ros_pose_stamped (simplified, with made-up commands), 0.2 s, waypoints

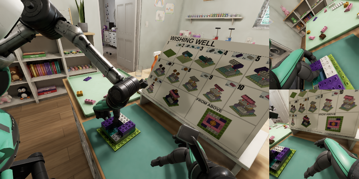R 462 -292 64, 0 70 -72, 100 0 0, 96, tips 15 -12 123, 21 106 124, 4 106 125, -13 107 122, -28 104 102. L 419 -59 45, 1 1 -100, 6 -100 -1, 25, tips 15 -24 124, 24 -64 126, 7 -65 125, -10 -43 56, -22 -42 51. Camera 222 -382 393, 62 62 -48, 72 -70 4
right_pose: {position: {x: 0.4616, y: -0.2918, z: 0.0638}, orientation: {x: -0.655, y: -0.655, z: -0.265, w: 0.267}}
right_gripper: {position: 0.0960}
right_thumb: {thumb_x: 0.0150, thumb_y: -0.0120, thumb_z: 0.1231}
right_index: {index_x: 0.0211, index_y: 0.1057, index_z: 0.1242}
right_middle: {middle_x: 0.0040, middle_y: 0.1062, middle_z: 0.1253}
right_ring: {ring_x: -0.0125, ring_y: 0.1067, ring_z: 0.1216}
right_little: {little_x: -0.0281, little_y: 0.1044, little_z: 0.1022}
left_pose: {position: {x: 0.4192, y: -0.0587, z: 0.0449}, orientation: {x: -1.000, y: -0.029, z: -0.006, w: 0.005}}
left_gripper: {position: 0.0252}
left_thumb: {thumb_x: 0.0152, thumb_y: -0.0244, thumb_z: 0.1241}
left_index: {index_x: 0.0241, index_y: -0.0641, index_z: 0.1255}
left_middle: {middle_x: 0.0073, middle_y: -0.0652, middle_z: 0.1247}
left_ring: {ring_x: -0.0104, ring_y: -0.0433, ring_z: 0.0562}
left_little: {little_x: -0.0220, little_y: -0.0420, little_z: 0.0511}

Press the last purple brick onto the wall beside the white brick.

right_pose: {position: {x: 0.4626, y: -0.2917, z: 0.0636}, orientation: {x: -0.655, y: -0.655, z: -0.265, w: 0.268}}
left_pose: {position: {x: 0.4183, y: -0.0585, z: 0.0338}, orientation: {x: -1.000, y: -0.029, z: -0.006, w: 0.005}}
left_gripper: {position: 0.0107}
left_thumb: {thumb_x: 0.0182, thumb_y: -0.0565, thumb_z: 0.1131}
left_index: {index_x: 0.0211, index_y: -0.0470, index_z: 0.1197}
left_middle: {middle_x: 0.0054, middle_y: -0.0516, middle_z: 0.1194}
left_ring: {ring_x: -0.0105, ring_y: -0.0436, ring_z: 0.0559}
left_little: {little_x: -0.0216, little_y: -0.0420, little_z: 0.0511}
